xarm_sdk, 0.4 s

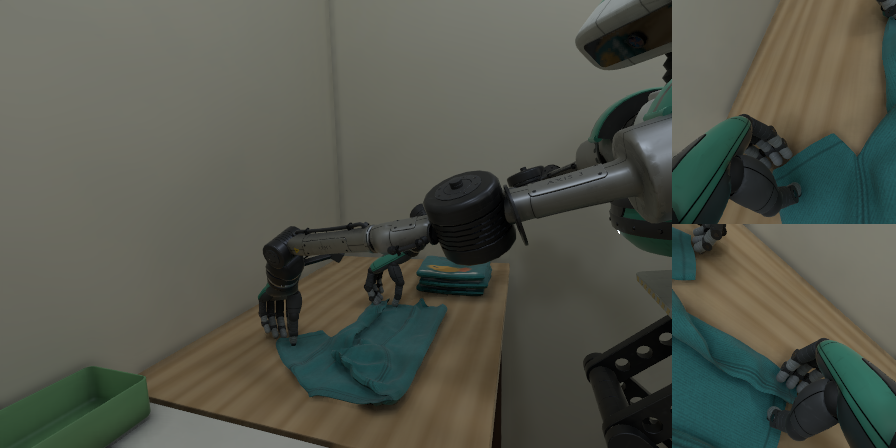R 563 -161 820, -2 0 -100, 100 -2 -2, 30, tips 14 24 124, 21 70 125, 4 70 125, -13 70 122, -28 72 109. L 693 73 816, -4 5 -100, -67 74 6, 30, tips 15 -24 124, 21 -69 125, 4 -69 125, -13 -70 122, -28 -71 110. Base. Camera 270 765 1160, 40 -90 -15, -91 -40 -6
right.set_servo_cartesian([563.1, -160.8, 819.6, -178.9, -0.2, 88.7])
right.set_gripper_position(267)
right.move_thumb(14.4, 24.5, 124.3)
right.move_index(21.0, 69.6, 125.1)
right.move_middle(3.7, 69.7, 125.1)
right.move_ring(-12.7, 69.9, 121.6)
right.move_little(-27.9, 71.8, 109.2)
left.set_servo_cartesian([693.4, 73.1, 816.0, 176.3, -0.1, -137.6])
left.set_gripper_position(262)
left.move_thumb(14.6, -24.2, 124.4)
left.move_index(21.1, -68.9, 125.3)
left.move_middle(4.0, -68.7, 125.5)
left.move_ring(-12.7, -70.1, 121.8)
left.move_little(-28.0, -71.5, 109.6)
base.move(0.0, 0.0, 0.0)

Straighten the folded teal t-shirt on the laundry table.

right.set_servo_cartesian([563.7, -160.9, 814.6, -178.9, -0.2, 88.8])
right.set_gripper_position(248)
right.move_thumb(15.4, 26.5, 124.3)
right.move_index(21.0, 67.5, 125.0)
right.move_middle(3.7, 67.2, 124.7)
right.move_ring(-12.7, 67.9, 121.6)
right.move_little(-27.9, 69.8, 109.2)
left.set_servo_cartesian([692.6, 73.1, 812.5, 176.2, -0.1, -137.7])
left.set_gripper_position(252)
left.move_thumb(14.6, -26.1, 124.4)
left.move_index(21.0, -67.8, 125.3)
left.move_middle(4.0, -67.7, 125.4)
left.move_ring(-12.7, -68.1, 121.8)
left.move_little(-28.0, -69.5, 109.6)
base.move(-0.1, -0.1, 0.0)
